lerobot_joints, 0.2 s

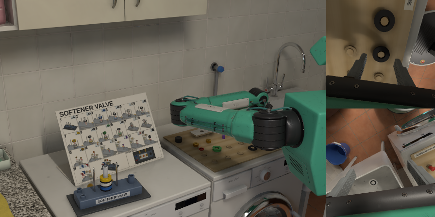R joints 82 67 -62 122 99 -109 56, 460 -334 215, 0 0 -100, 0 100 0, 110. L joints 80 30 -86 112 -98 92 5, 497 64 58, 0 -1 -100, -97 -23 0, 58. Torso joints 605. Base. Camera -1030 911 869, 90 -25 -37, -26 -97 2
{"right_j1.pos": 82.3, "right_j2.pos": 66.6, "right_j3.pos": -62.1, "right_j4.pos": 121.8, "right_j5.pos": 98.6, "right_j6.pos": -109.3, "right_j7.pos": 55.9, "right_grip.pos": 100, "left_j1.pos": 80.1, "left_j2.pos": 29.6, "left_j3.pos": -85.8, "left_j4.pos": 112.2, "left_j5.pos": -98.4, "left_j6.pos": 92.1, "left_j7.pos": 5.3, "left_grip.pos": 53, "t1.pos": 604.6, "forward.pos": 0.0, "left.pos": 0.0, "turn_left.pos": 0.0}

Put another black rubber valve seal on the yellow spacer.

{"right_j1.pos": 82.3, "right_j2.pos": 66.6, "right_j3.pos": -62.1, "right_j4.pos": 121.8, "right_j5.pos": 98.6, "right_j6.pos": -109.3, "right_j7.pos": 55.9, "right_grip.pos": 100, "left_j1.pos": 79.3, "left_j2.pos": 29.7, "left_j3.pos": -86.4, "left_j4.pos": 112.2, "left_j5.pos": -99.4, "left_j6.pos": 91.4, "left_j7.pos": 5.3, "left_grip.pos": 53, "t1.pos": 604.6, "forward.pos": 0.0, "left.pos": 0.0, "turn_left.pos": 0.0}
